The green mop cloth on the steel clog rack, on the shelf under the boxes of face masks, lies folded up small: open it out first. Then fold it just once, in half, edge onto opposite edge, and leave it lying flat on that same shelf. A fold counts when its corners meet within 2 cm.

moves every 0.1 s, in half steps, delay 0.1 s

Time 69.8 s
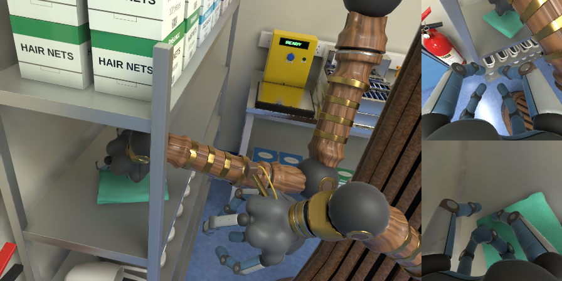C533 R460648439467571562533571437000t500455679i512500679m500474613r464500678e584623409 L526630366442570541500450586045t500532679i533500679m500468679r468500679e657632353

hold
hold
hold
R502504501
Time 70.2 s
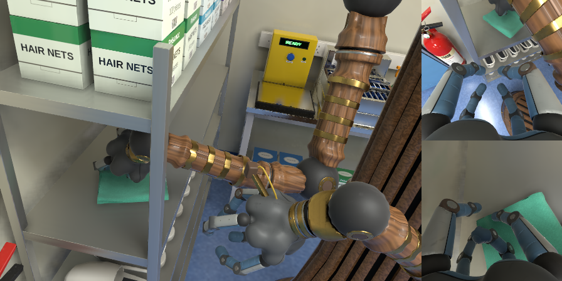C533 R460648439467571562533571437000t500455679i512500679m500474613r456500679e584623409 L526630366442570541500450586045t500532679i533500679m500468679r468500679e657632353

R503510500
R504510501
R503508502
R502506501
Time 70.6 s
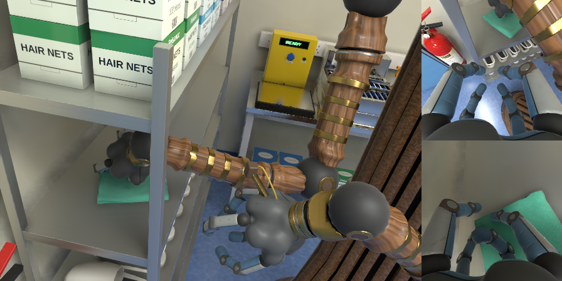C533 R460651439467571562533571438000t500455679i512500679m500474613r455500679e585623410 L526630366442570541500450586045t500532679i533500679m500468679r468500679e657632353

R503504500
hold
hold
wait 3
R502498501501498498500
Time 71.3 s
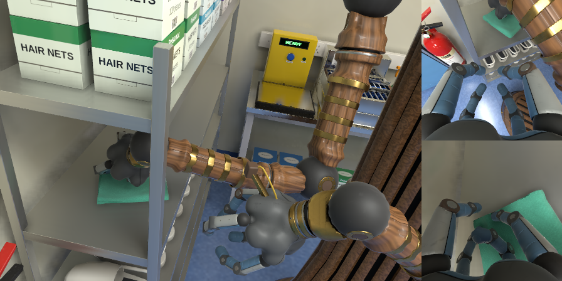C533 R460651439467571562533571438000t500455679i512500679m500474613r455500679e585624410 L526630366442570541500450586045t500532679i533500679m500468679r467500679e657632353

hold
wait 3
Rr510500500
hold
hold
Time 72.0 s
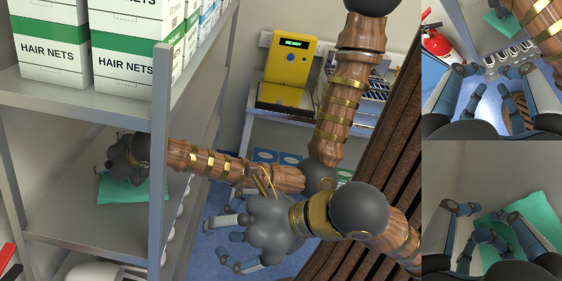C533 R460651439467571563534571438000t500455679i512500679m500474613r456500679e585624410 L526630366442570541500450586045t500532679i533500679m500468679r467500679e657632353

hold
hold
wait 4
Rr490500500
hold
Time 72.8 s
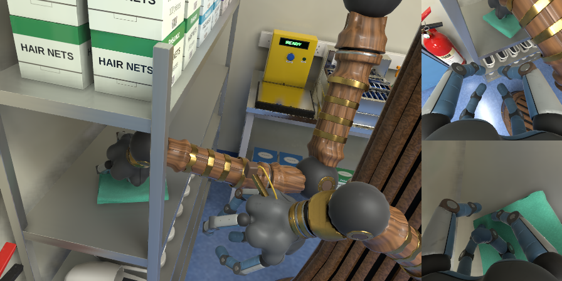C533 R460651439467571563534571438000t500455679i512500679m500474613r464500679e585624410 L526630366442570541500450586045t500532679i533500679m500468679r467500679e657632353

hold
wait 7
R503500500
hold
hold
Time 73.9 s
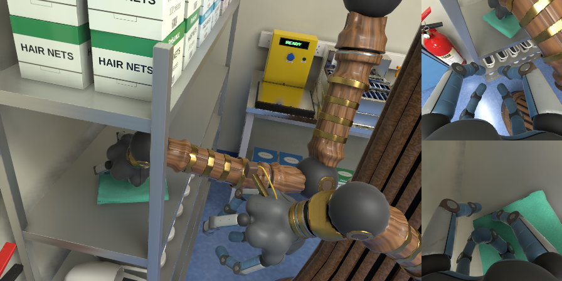C533 R460652439467571563534571438000t500455679i512500679m500474613r455500679e585624411 L526630366442570541500450586045t500532679i533500679m500468679r467500679e657632353

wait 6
R502498501499502502500
hold
hold
hold
hold
Rr507500500
hold
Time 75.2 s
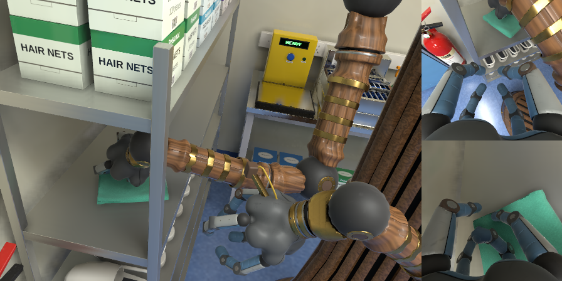C533 R460651439467571563533571438000t500455679i512500679m500474613r455500679e584623410 L526630366442570541500450586045t500532679i533500679m500468679r467500679e657632353

hold
hold
hold
hold
hold
